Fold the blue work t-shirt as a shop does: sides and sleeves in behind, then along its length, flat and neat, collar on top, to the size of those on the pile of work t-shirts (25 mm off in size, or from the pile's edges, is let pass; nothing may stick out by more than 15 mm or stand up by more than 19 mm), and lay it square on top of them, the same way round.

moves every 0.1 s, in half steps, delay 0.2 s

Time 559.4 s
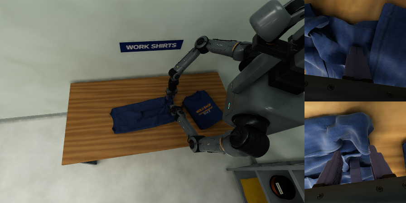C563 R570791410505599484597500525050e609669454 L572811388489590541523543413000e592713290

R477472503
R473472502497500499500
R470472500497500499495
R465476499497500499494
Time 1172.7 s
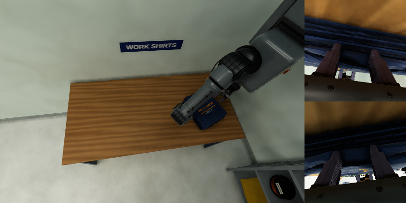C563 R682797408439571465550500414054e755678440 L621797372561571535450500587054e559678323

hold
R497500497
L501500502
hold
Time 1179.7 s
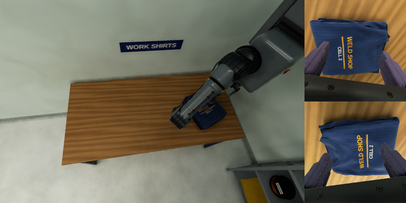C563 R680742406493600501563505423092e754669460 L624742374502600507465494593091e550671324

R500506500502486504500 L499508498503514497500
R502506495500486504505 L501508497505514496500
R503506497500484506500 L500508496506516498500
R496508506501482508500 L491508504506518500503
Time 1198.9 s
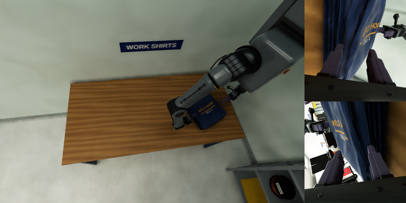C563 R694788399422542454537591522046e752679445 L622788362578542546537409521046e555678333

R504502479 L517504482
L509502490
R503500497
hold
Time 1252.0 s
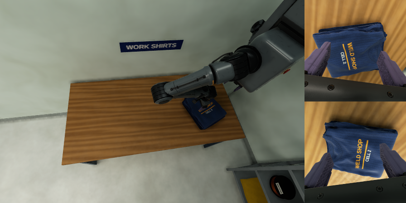C563 R687738412488599501573509433089e722657489 L614737370505599511478491597088e529652341

Re535492496
Re531494496
Re528494495
Re526492496
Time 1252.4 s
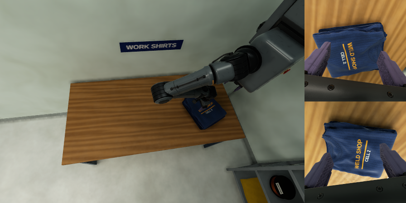C563 R687738412488599501573509433089e731655488 L613737370505599511478490597088e529652341

Re522496495
R496500502e526498494
Re523496493
Re519498492
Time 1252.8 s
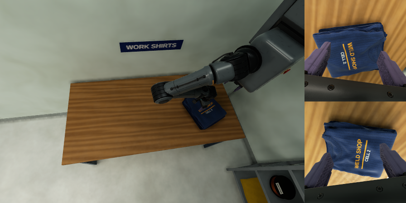C563 R687738412488599501573509433089e737655486 L613737370505599511478490597088e529652341

Re525500488
Re531504481
Re539508473
Re548514465
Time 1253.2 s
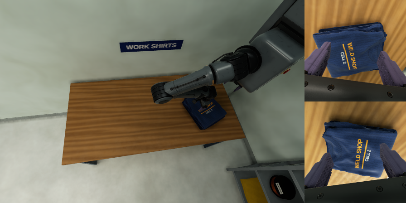C563 R687738412488599501573509433089e737655485 L613737370505599511478490597088e529652341

Re557520455
Re568526444
Re574528437
Re575524439
Re573522442
Re574520444
Re575518446
Re576514447
R500500500501498502503e566512456 L500500500500502500503
R494506502502490506500e497498503 L502506504504510498500e500498500
R491512504504478509496e508502494 L501512508507520497496e492490527
R492516506505474513500e582526432 L499516509512526497500e492492527
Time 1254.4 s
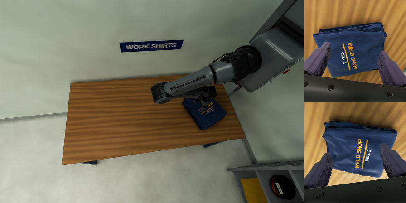C563 R687738412488599501574509433089e737655486 L613737370505599511479490597088e528652341

R492516506504472516494e665524355 L498516512514528497491e500494500
R495524513508468514500e656508363 L500518506512530497500e502498480
R499530529511462515500 L498520512512530497500e503498475
R500530530511458515500 L499520513512530497500e503496475
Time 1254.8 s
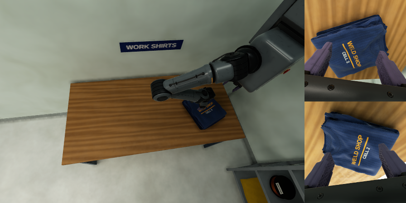C563 R683740410481598497582515445083e755659470 L613741371510598517498483598082e528651342

R492524516506464515495 L501520513514530497495e501496476
R485520511503468514500 L498520512514532497500e502496478
R490522508503468514497 L501522513514532497500e501496480
R489522511503468514500 L499524513511532495500e502496484
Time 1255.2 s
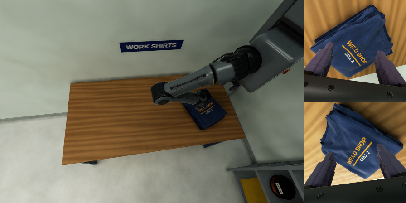C563 R682746415471596496592527472078e761655468 L613745374517596524521473594077e528650338

R489524509503468514500 L498524512511532495495e503496486
R489524511503468514500 L498522512514532497500e504500483
R491524510503466514495 L501524513514534497500e503502490
R492524512503466514500 L501526513514534497500
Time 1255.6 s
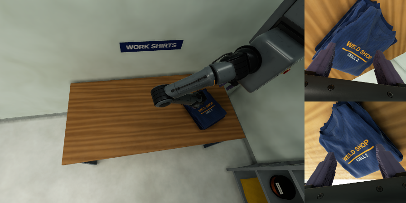C563 R679751417463592491593537496075e760653470 L613751377526593527542464583072e529650334

R490524513503466512497 L500524515514534497495
R492526512503466512500 L498524512514534497500
R493526514503466514500 L497526514513534495497
R494526511503466514500 L499526513513534495500
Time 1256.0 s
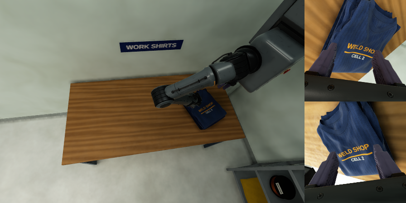C563 R677756419457589482587546521067e758653472 L613756380536589528561455565067e529650336

R495526513503468514494 L499526513514532497497
R493526516498480516500 L496526512512520493500
R493524520493494516497 L493526516509508485496
R493524525492500516500 L488526518508502484500
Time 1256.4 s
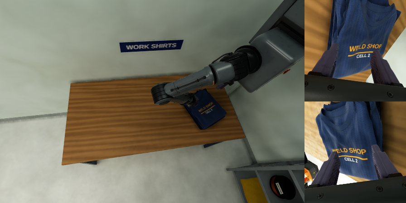C563 R676762422453584473574554541061e756654474 L613762383546585528573447543061e529652341

R492526529490500517496 L483526518510500483497
R491528532490500517500 L481526517510500483500
R491528532492500516497 L477526518508500484496
R493526531492500516500 L476526521508498484500
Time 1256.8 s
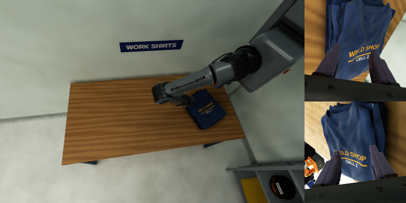C563 R674768428443576467565565538054e754656474 L610768386556576532566435538054e530655342

R493526531491500515500 L479528517509498485500
R492526529491500515500 L481528517509500485500
R493526525491500515496 L481526517509500485496
R493526520493500514500 L483526516509500485500
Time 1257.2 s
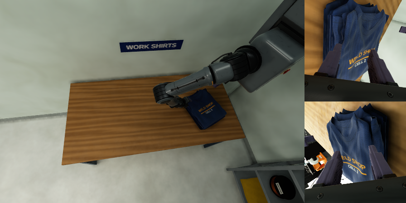C563 R672774435435566462557575533051e750660473 L605774390565566538557425533050e533660345

R494526518493500514500 L487526512507500486500
R496526512493500514500 L489524511508500488500
R497524508494500511500 L493524509506500489500
R496522502494500511500 L499524509506500489500
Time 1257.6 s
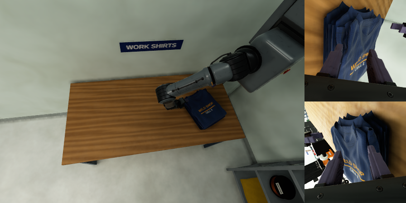C563 R671780439428556458548583528047e745667471 L602780394572556542549417528046e538666347

R494522500496502510500 L502522510507500491500
R490522496495502509500 L507522508505500491500
R486522493496500506500 L511522506503500492500
R486520493496500506500 L511520506504498494500
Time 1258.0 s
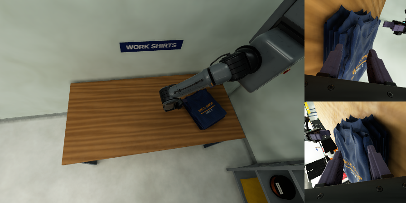C563 R670785440424548456541588524047e740674466 L601785396576548544542412523046e545673349

R488518492496500506500 L513518505504498494500
R493510492
L503504501
R499500503
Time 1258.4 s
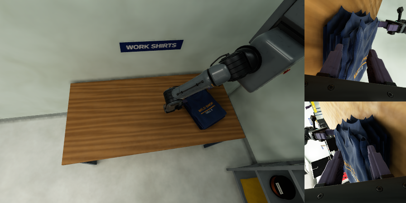C563 R667789438422542454537591521047e735679462 L604789397578542546537409521046e551679350

hold
hold
hold
L501500502
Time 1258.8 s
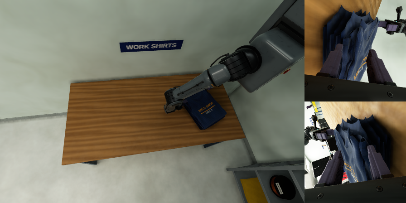C563 R667789438422542454537591521047e735679462 L604789397578543546537410521046e551679350

R497500499 L503500501
R495500498 L505500502
R494500496 L505500502
R495500498 L506500504
R495502498 L506500504
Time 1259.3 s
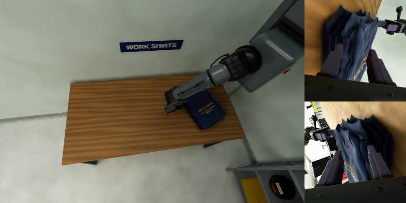C563 R666789437422542454537591521047e735679462 L605789397578543546537410521046e551679351

R494502496501500502500 L506500504
R493500494 L506502504
R491500495 L506502504
R492500497 L509500505
